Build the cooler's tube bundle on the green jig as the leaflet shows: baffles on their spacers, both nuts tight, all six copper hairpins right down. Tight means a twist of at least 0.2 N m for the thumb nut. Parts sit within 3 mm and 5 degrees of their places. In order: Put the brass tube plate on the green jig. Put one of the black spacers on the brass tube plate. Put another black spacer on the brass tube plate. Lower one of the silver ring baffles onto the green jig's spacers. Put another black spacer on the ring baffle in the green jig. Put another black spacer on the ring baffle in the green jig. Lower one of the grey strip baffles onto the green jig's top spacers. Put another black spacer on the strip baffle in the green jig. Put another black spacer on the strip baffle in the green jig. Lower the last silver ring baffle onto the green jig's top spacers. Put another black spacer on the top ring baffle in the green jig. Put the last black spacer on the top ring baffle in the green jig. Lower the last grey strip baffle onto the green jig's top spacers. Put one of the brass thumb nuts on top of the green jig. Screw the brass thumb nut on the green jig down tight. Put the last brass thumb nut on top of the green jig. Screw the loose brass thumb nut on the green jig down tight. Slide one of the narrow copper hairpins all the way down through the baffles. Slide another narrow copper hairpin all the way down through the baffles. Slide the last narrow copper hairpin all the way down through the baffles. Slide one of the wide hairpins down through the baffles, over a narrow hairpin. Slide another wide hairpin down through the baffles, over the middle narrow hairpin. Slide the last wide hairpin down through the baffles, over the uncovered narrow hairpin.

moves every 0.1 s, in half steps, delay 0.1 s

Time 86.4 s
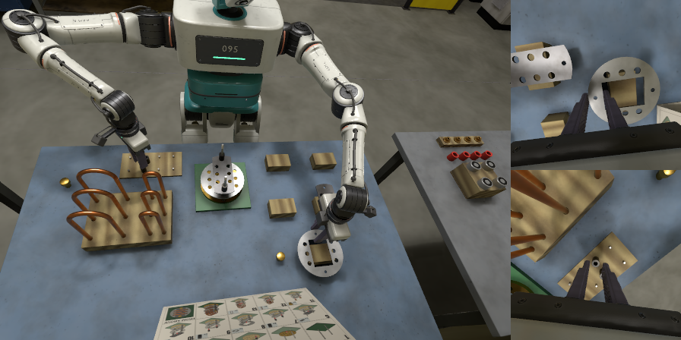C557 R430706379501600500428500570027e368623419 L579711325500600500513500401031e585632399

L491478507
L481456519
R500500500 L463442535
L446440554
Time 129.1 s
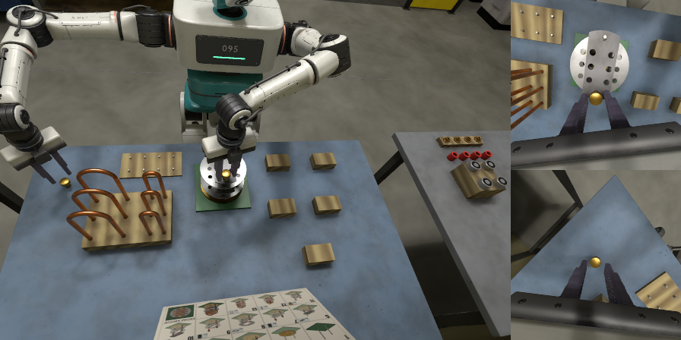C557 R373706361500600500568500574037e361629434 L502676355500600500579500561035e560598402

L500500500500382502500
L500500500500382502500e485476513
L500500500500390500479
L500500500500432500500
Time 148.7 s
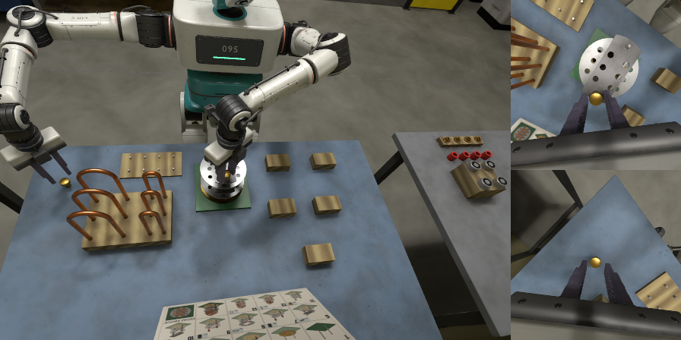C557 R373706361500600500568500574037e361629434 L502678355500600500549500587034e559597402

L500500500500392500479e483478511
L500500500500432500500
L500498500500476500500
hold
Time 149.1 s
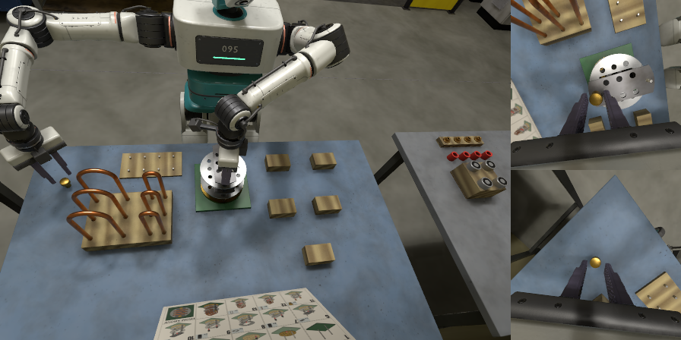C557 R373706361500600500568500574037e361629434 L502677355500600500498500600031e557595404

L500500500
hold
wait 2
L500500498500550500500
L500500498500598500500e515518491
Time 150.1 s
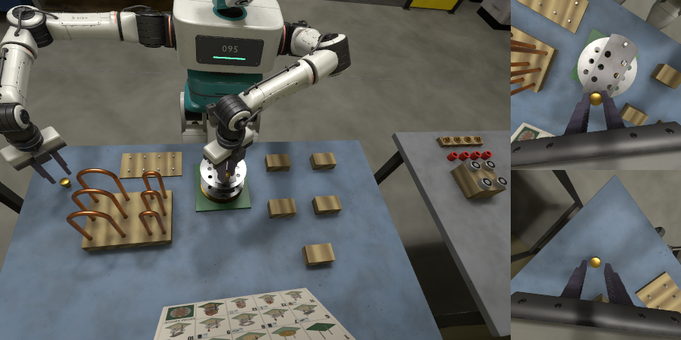C557 R373706361500600500568500574037e361629434 L502678355500600500585500553025e560600401

L500500500500618500500e511520493
L500500500500618500500
L500500500500618500500e509520493
L500500500500618500500
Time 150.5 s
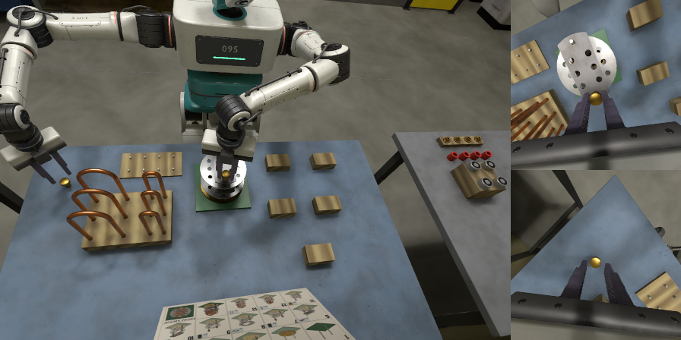C557 R373706361500600500568500574037e361629434 L501678355500600500595500467025e562605399

L500500500500616500500e506516494
L500500500500616500500
L500500500500618500500e504514496
L502500498500618500500
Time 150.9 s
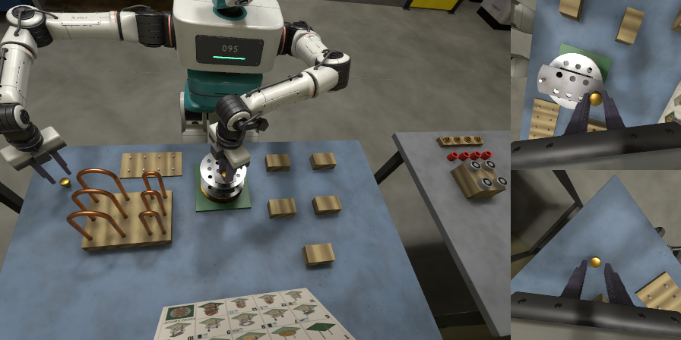C557 R373706361500600500568500574037e361629434 L501678355500600500535500406025e563609398

L502500498500618500500e502514496
L502500498500618500500
L502500498500618500500e502512496
L502500498500616500500
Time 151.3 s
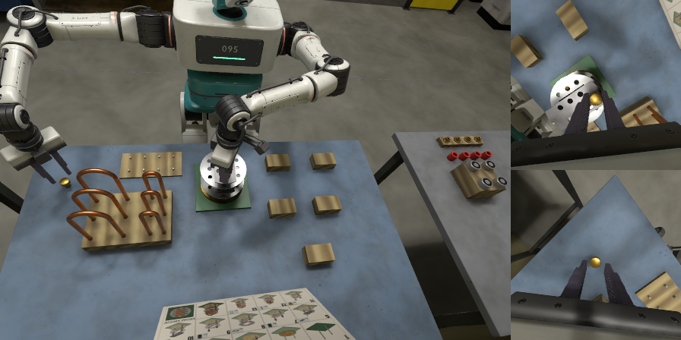C557 R373706361500600500568500574037e361629434 L501678355500600500449500414025e564612397

L502500498500616500500
L502500498500618500500e502510498
L502500498500620500500
L502500498500620500500
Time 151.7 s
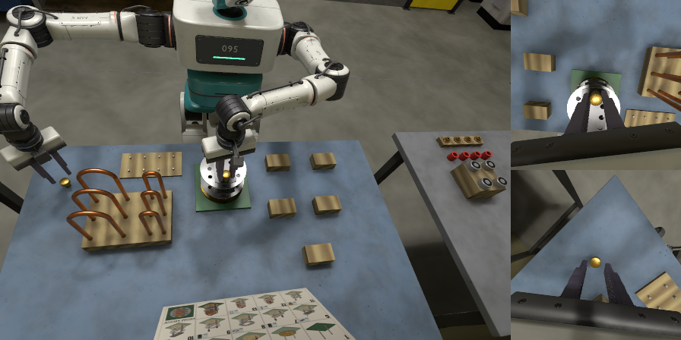C557 R373706361500600500568500574037e361629434 L502678355500600500401500484026e564615396

L500500500500620500500e500508498
L502502502500612500500
L502502502500572500500
L502502500500528500500
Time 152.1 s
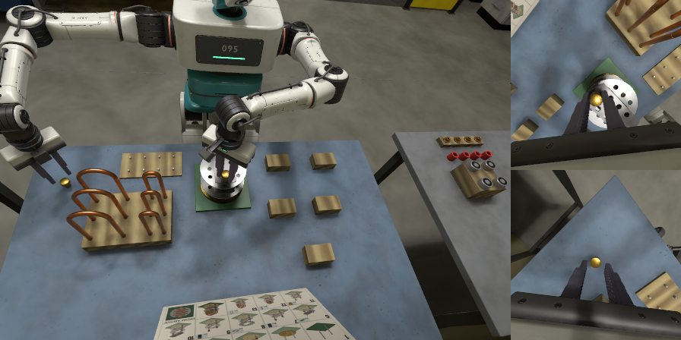C557 R373706361500600500568500574037e361629434 L501678355500600500416500554026e564617395

hold
hold
L502502500500504500511
hold
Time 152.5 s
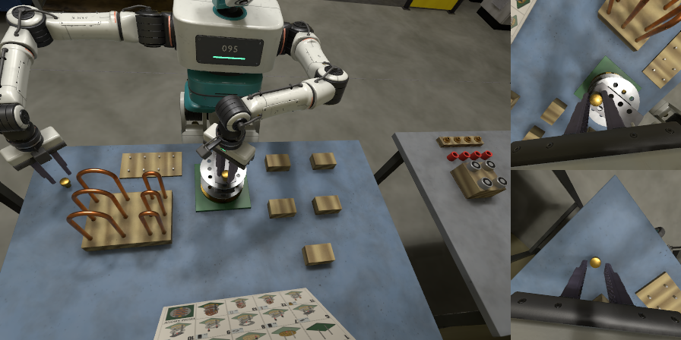C557 R373706361500600500568500574037e361629434 L501678355500600500417500556025e565617395

hold
hold
hold
L500500502500500500500
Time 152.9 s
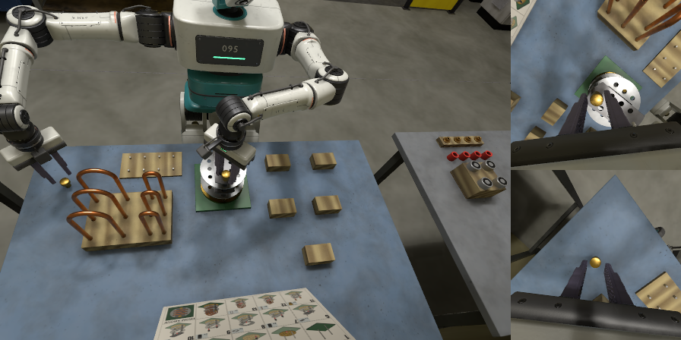C557 R373706361500600500568500574037e361629434 L502678355500600500418500557036e565617395

hold
hold
hold
R500516500 L500472500500498500500
R498532498 L506444504500490500500
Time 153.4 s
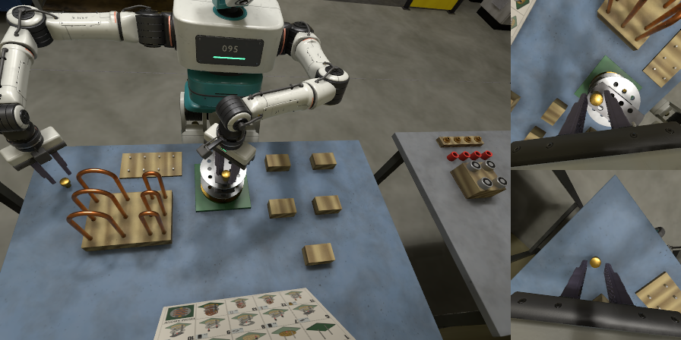C557 R373707361500600500568500574037e361629434 L502677355500600500417500556036e565616396

R498534498 L525432516500466500500e521456516
R500528500 L550434532500440498500
R502526500 L575442548500424500500
R500524500500500498478 L590456557502420500540
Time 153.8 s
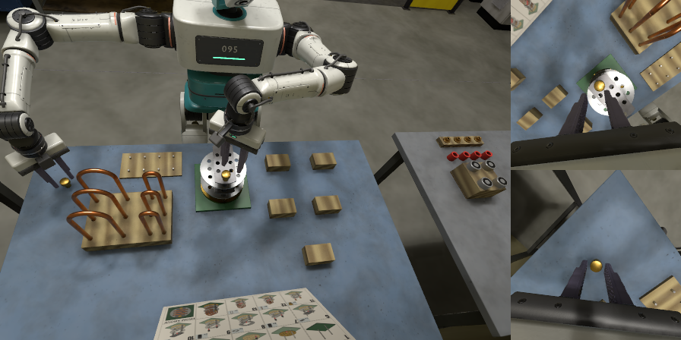C557 R373714361500600500567500574037e361630433 L509663360500600499404500527036e575607400

R500514500 L598470559502418500540e599474549
R500504500 L600478563502418500540
L599482565502418500540
L600486563502418500540
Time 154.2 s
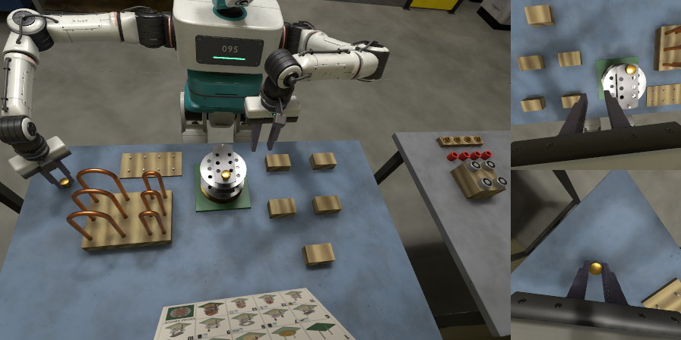C557 R373716360501600500567499574025e361630432 L530656373500600499406499466056e597604413

L602490564504416498540e584496578
L601492566504416498540e578500584
L601494566502418500540e574510590
L602496564502418500519e568520591
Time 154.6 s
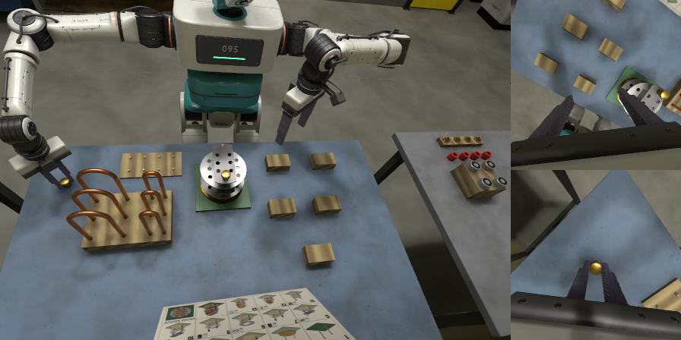C557 R373716361501600500567499574025e361630432 L552654387500600499444499417119e615604431

L600498563504420498500e558528588
L594500559504424498500e548532586
L577500548502438498500
L556500534502456498500
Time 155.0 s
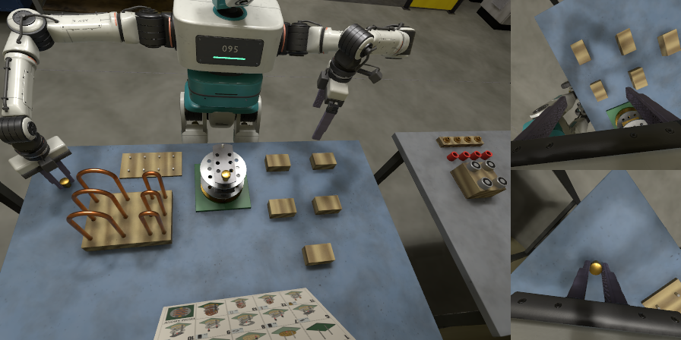C557 R373716361501600500567499574025e361630432 L573653400499600499499499400127e626611450

L531500518502476498500
hold
hold
hold
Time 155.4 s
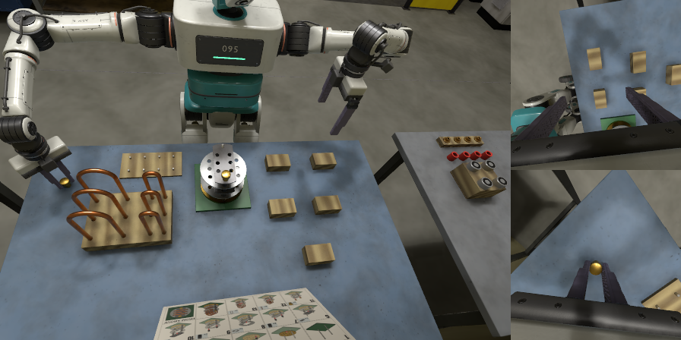C557 R373716361501600500568499574025e361630432 L578653403500600500514500401127e627613453

hold
hold
L502502500
hold
hold
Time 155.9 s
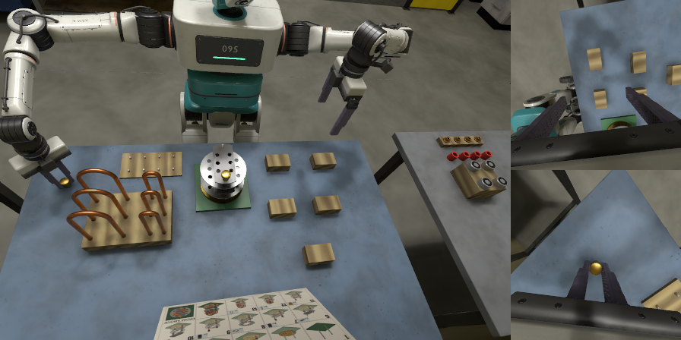C557 R373716361501600500568499574025e361630432 L579654403500600500514500401127e627613453

hold
R508470503500480500500
R520440503500460500500
R547420509500438500500
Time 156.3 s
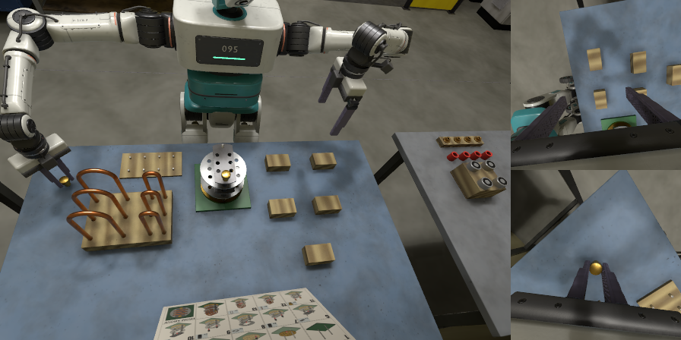C557 R375710361500600500556500583025e361630434 L579654403500600500514500401127e627613453

R577416516500420500500
R597424519500412500500
R609436522502412500500e510476479
R615448524502412500500e514470469
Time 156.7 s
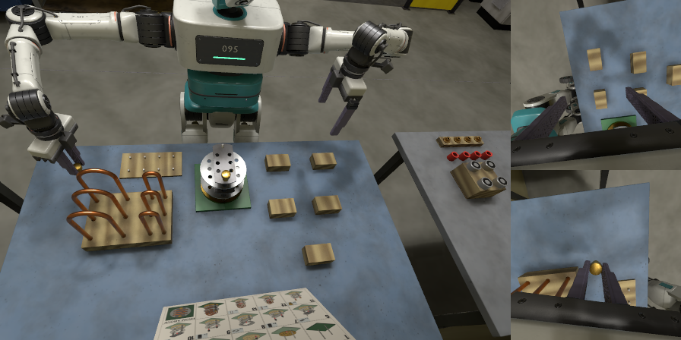C557 R394694365500600500496500600025e362627432 L579654403500600500514500401127e627613453

R619454525502410500500e519468461
R621458525502410498500e526468452
R621462525502412498500e532460448
R622466525500412498500
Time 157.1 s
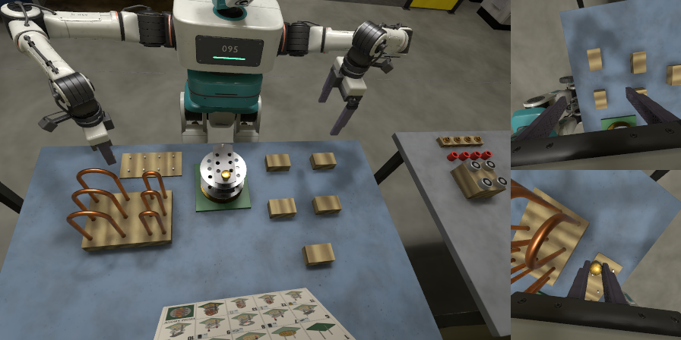C557 R420684370499600500434499575025e367619422 L579653403500600500514500401127e627613453

R624468525500412498500
R624472525502412498500
R624474525502412498500e569460433
R627476523502410498500e579462434
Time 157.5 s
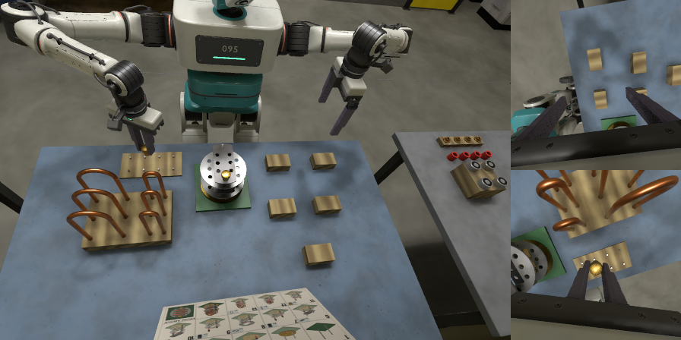C557 R447678375499600500402499517025e380610408 L579654403500600500514500401127e627613453

R627478523500410498500e587468436
R627480523500412496500e595476441
R627480523502412496500e600482445
R627482523502414498500e608488450
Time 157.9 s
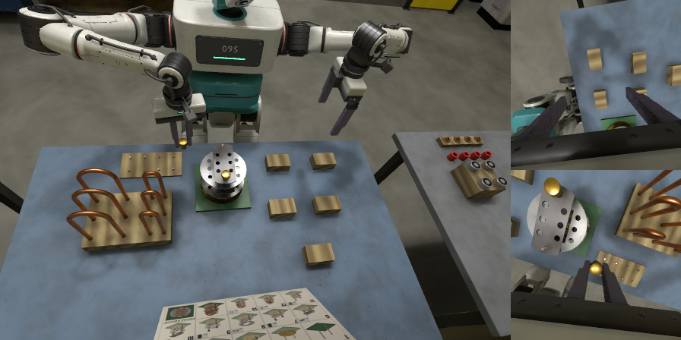C557 R474673381499600500413499451025e401604394 L579654403500600500514500401127e627613453

R621486523500418498500e607492460
R599492519500432498500e588498472
R573496513500450498500e563504483
R540498505500474496500e533504492
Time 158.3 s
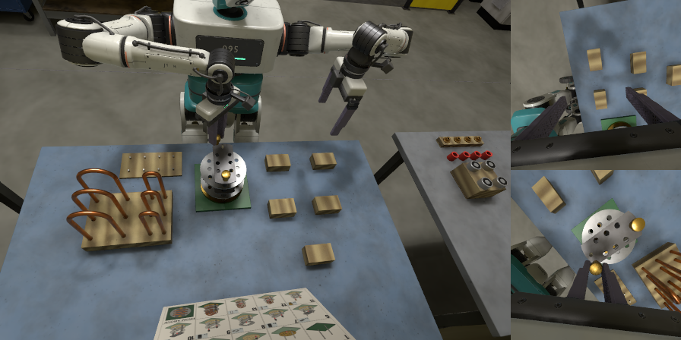C557 R496671385499600500448499414025e421603388 L579654403500600500514500401127e627613453

R512498501500492498500
hold
hold
R502512498
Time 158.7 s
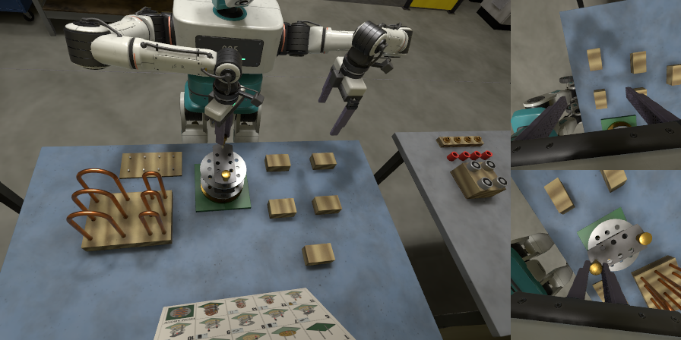C557 R497671385500600500452500413025e422603387 L579654403500600500514500401127e627613453

R502524498
R500526498
R500520500
R500510500
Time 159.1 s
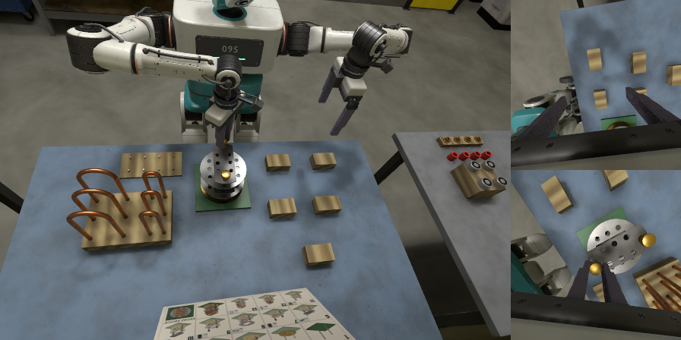C557 R497676385500600500451500413025e423606386 L579654403500600500514500401127e627613453

hold
hold
R500504498500546500500
R500506498500594500500e501478508
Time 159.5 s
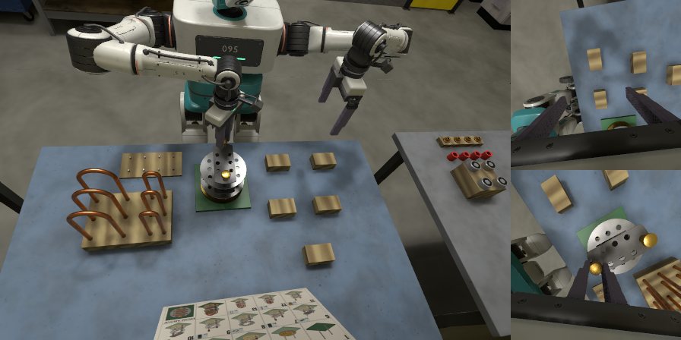C557 R497676385500600500440500420025e423605387 L579654403500600500514500401127e627613453

R500506498500610500500
R500506498500612500500e503474510
R500506498500612500500
R500506498500612500500e505472514
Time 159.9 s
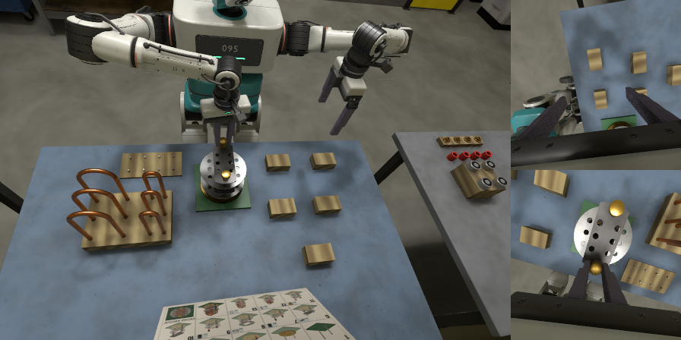C557 R497676385500600500401500490025e423599389 L579654403500600500514500401127e628613453

R500506498500614500500
R500506498500614500500e507472515
R500506498500612500500
R500506498500612500500e511470517
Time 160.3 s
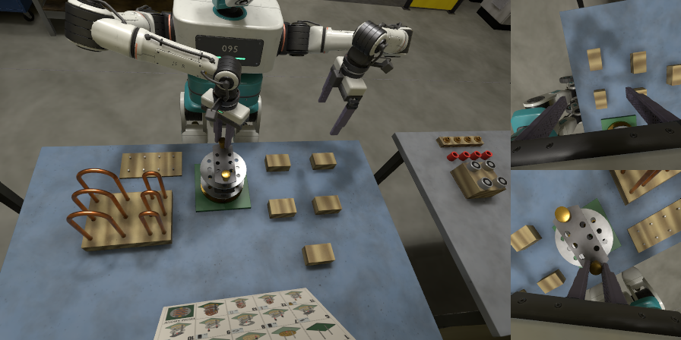C557 R497676385500600500426500567025e424593392 L579653403500600500514500401127e628613453

R500506498500612502500
R500506498500612500500e514468521
R500506498500614500500
R500506498500614500500e518466525
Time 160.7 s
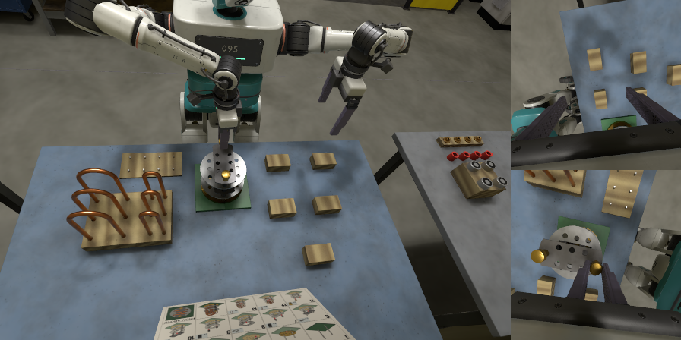C557 R497676385500600500501500600025e426586397 L579654403500600500514500401127e628613453

R500506498500612500500
R500506498500612500500e522466528
R500506498500612500500
R500506498500612500500e515482515
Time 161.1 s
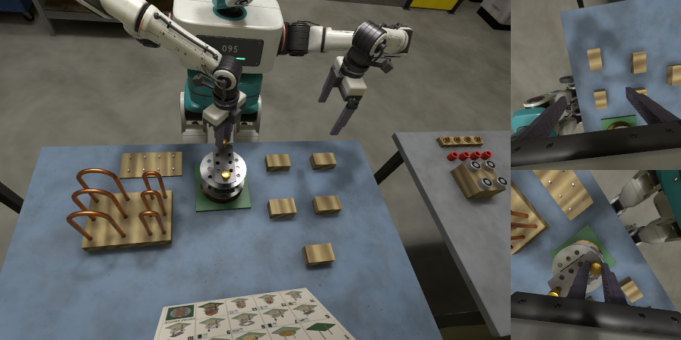C557 R497676385500600500575500566025e430579403 L579653403500600500514500401127e627613453

R500506498500614500500e506496502
R500506498500614500500e500504496
R500506498500612500500e500504496
R500506498500612500500e502500500
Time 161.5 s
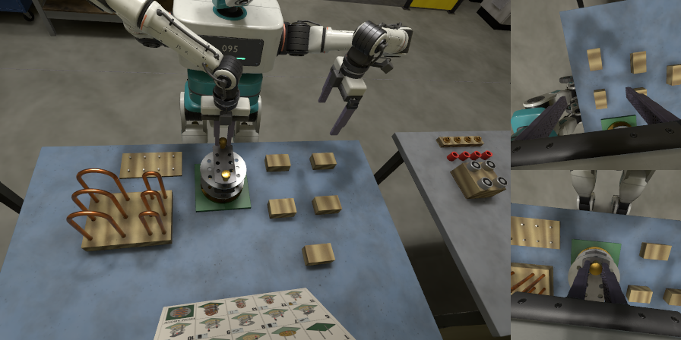C557 R497676385500600500599500488025e431578403 L579654403500600500514500401127e628613453

R500506498500612500500e504498502
R500506498500612500500e502500500
R500506498500612500500
R500506498500606500510
